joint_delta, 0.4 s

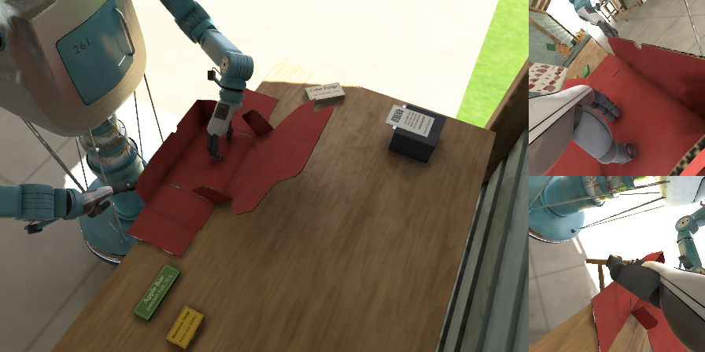R joints 71 83 -111 123 91 -14 -100, 350 -281 823, 61 4 -79, -27 95 -16, 48, tips 61 86 75, 26 143 97, 5 154 102. L joints 31 16 -37 94 54 -76 -52, 430 40 797, 7 -1 -100, -2 100 -1, 55, tips 15 -13 124, 21 -83 125, 4 -84 125. Torso joints 314. Base. Camera 857 -576 1689, -26 52 -81, 90 43 0

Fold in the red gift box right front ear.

R536447515460510469538499t501500501i500500500m498499500 L497501501494502505494503t500502500i500499500m500500500
